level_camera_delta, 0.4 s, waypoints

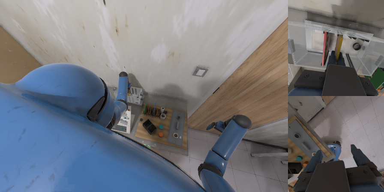R 516 720 180, 0 100 0, 79 0 -62, 94. L -178 806 622, 0 100 1, 97 0 -22, 9. Base. Head 38 55. Camera 936, 0 82 57, 100 0 0

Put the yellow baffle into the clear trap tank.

R500500500 L500509500500500500491 B500500500
